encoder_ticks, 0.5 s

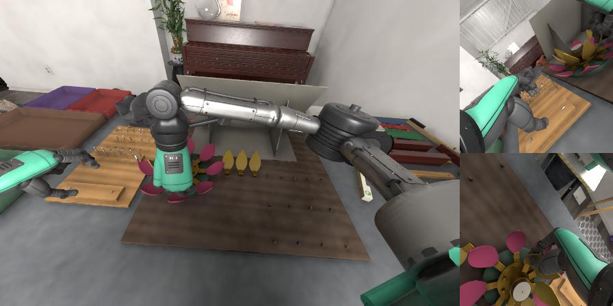R joints 93 25 -78 105 95 -96 -94, 427 -3 87, 45 2 -89, -89 12 -45, 0, tips 14 39 124, 25 49 125, 7 53 125, -10 43 56, -22 42 51. L joints 107 94 -107 127 97 -19 -16, 491 239 96, 33 -26 -91, -71 57 -42, 58, tips 15 -10 124, 24 -84 125, 6 -83 126, -10 -41 66, -21 -39 60. Torso joints 183. Base. Camera 172 -26 430, 67 -25 -70, -29 -95 6
3101,2328,1157,3244,3126,950,978,0,14,39,124,25,49,125,7,53,125,-10,43,56,-22,42,51,3262,3119,830,3490,3147,1828,1866,58,15,-10,124,24,-84,125,6,-83,126,-10,-41,66,-21,-39,60,183,0,0,2048

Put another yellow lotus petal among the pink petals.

3098,2328,1155,3242,3122,953,976,0,23,74,106,18,31,116,4,36,115,-10,43,56,-22,42,51,3261,3118,830,3490,3147,1828,1866,59,16,-10,124,24,-85,125,6,-84,126,-10,-41,66,-22,-40,59,183,0,0,2048
